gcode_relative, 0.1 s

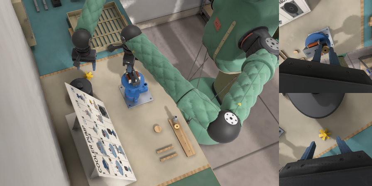R 871 -56 75, 0 0 -100, 92 -38 0, 68. L 691 91 191, 0 0 -100, -51 -86 0, 24. Base. Camera 986 878 1306, -22 -49 -85, -94 34 5

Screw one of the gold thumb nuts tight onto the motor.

T2 G91 G1 X0.0 Y0.0 Z0.0 A-0.1 B0.1 C-12.0 S14.7
